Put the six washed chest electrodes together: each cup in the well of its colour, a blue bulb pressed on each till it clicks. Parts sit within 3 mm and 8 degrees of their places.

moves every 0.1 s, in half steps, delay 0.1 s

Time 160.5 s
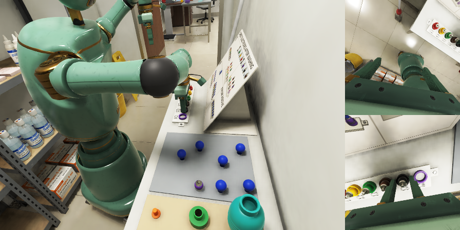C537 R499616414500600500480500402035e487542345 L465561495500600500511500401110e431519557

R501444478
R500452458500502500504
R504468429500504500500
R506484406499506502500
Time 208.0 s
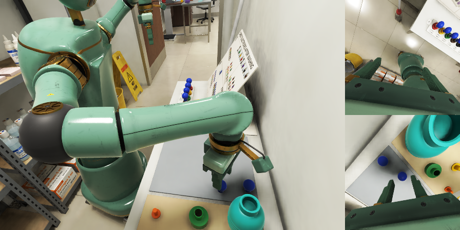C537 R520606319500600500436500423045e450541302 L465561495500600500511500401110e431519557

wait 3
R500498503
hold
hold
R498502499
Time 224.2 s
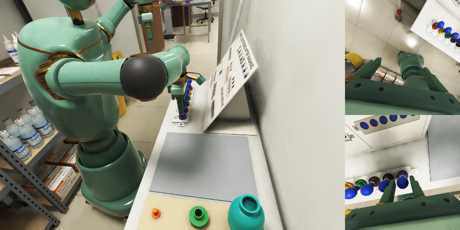C537 R497609402500600500481500402038e481536334 L465561495500600500511500401110e431519557

R492430501
R485424504
R478426504
R475436504
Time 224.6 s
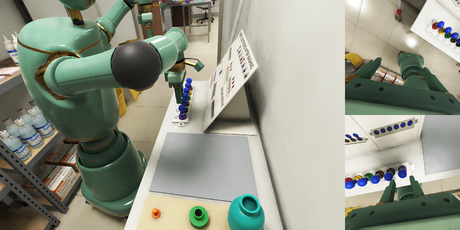C537 R495595403500600500481500402038e479529333 L465561495500600500511500401110e431519557

R477450505
R483468503
R492486501
hold
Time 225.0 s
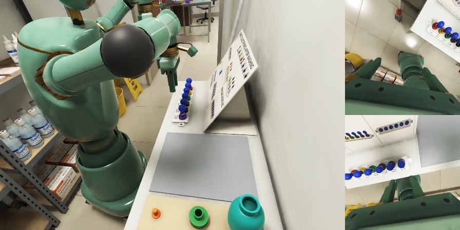C537 R491583404500600500481500402038e477523333 L465561495500600500511500401110e431519557

R500500500
hold
hold
hold
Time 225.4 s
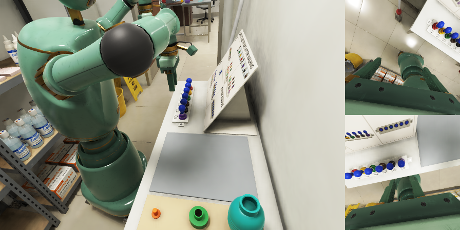C537 R491583404500600500481500402038e477523333 L465561495500600500511500401110e431519557

hold
hold
hold
hold
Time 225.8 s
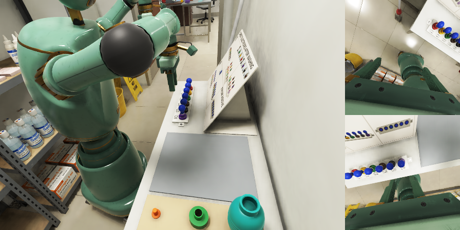C537 R491583404500600500481500402038e477523333 L465561495500600500511500401110e431519557

hold
hold
hold
hold
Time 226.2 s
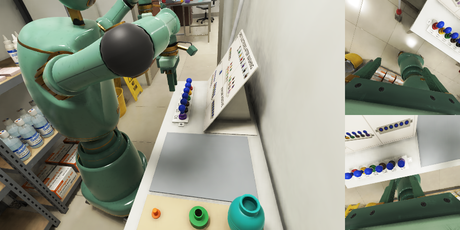C537 R491583404500600500481500402038e477523333 L465561495500600500511500401110e431519557

done
